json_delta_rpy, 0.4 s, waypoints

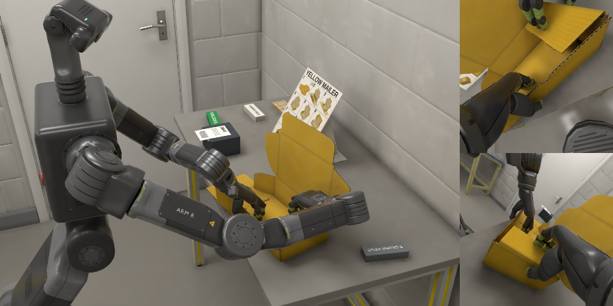R 525 -131 885, -9 35 -93, -25 90 37, 55, tips 13 9 124, 21 78 126, 4 80 125, -12 74 122, -27 76 109. L 400 -2 823, -14 -1 -99, -99 -10 14, 47, tips 17 -43 122, 21 -103 125, 3 -108 122, -13 -103 121, -28 -102 104. Base. Camera 20 -1186 1802, 24 82 -51, 95 -30 -3

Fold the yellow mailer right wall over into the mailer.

{"right": {"position": {"x": -0.2, "y": 2.3, "z": -0.5}, "rotation": {"roll": 0.2, "pitch": 0.2, "yaw": 0.1}, "grip": 0.42, "thumb": {"thumb_x": 1.6, "thumb_y": 5.6, "thumb_z": -0.3}, "index": {"index_x": 0.6, "index_y": -0.1, "index_z": -0.5}, "middle": {"middle_x": 0.1, "middle_y": -0.9, "middle_z": 0.0}, "ring": {"ring_x": 0.0, "ring_y": -0.2, "ring_z": 0.0}, "little": {"little_x": -0.1, "little_y": -0.2, "little_z": 0.0}}, "left": {"position": {"x": -1.3, "y": 1.5, "z": -9.4}, "rotation": {"roll": -0.2, "pitch": 2.7, "yaw": -0.1}, "grip": 0.30, "thumb": {"thumb_x": 4.1, "thumb_y": -22.1, "thumb_z": -10.1}, "index": {"index_x": 0.0, "index_y": 0.8, "index_z": 0.7}, "middle": {"middle_x": 0.0, "middle_y": 0.3, "middle_z": 1.1}, "ring": {"ring_x": 0.1, "ring_y": -0.3, "ring_z": 0.7}, "little": {"little_x": 0.1, "little_y": -0.2, "little_z": 0.1}}, "base": {"forward": -0.1, "left": 0.0, "turn_left": 0.0}}
